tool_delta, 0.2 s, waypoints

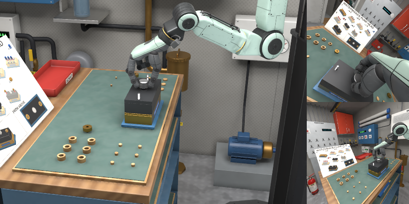R -29 587 1394, -3 100 2, -98 -3 21, 26, tips 20 32 149, 31 76 150, 8 76 150, -13 52 67. Base. Camera 720, 0 43 90, 100 -1 0

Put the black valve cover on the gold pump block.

R499499503500500499501t500500499i500501500m500501500r500499500 B500500500
